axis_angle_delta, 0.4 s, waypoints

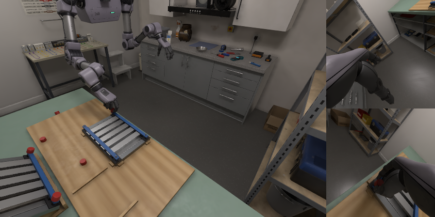R 535 -338 73, 0 0 -100, 94 35 0, 18, tips 17 31 124, 22 64 126, 5 64 124, -12 43 56, -28 40 51. L 410 260 214, 0 0 -100, -100 0 0, 96, tips 15 12 123, 26 -105 124, 5 -106 125, -16 -106 122, -40 -102 103. Base. Camera 1247 -706 634, -52 61 -60, 75 66 2

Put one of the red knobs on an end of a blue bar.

right position: 0.1 0.1 0.0; rotation: -0.01 0.00 -1.00 49.5; gripper: 0.4; thumb: 0.0 1.3 -0.4; index: -0.1 -0.8 -0.2; middle: 0.0 -0.6 -0.1; ring: 0.0 0.0 0.0; little: 0.0 0.0 0.0
left position: 0.0 0.0 0.0
base: 0.0 0.0 0.0
